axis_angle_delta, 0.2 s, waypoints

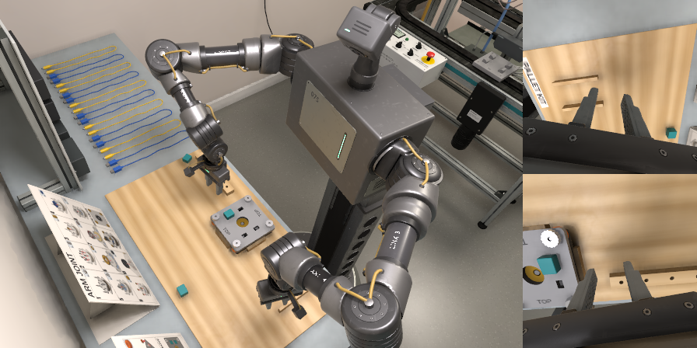R 373 -201 98, 0 0 -100, 26 -97 -1, 41. L 408 262 155, 0 0 -100, 97 -24 0, 35. Base. Camera 715 572 1250, -35 -51 -79, -87 49 7

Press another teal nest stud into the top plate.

right position: 0.3 -5.7 0.1; rotation: -0.07 -0.09 0.99 4.5
left position: 0.0 0.1 0.1
base: 0.0 0.0 0.0
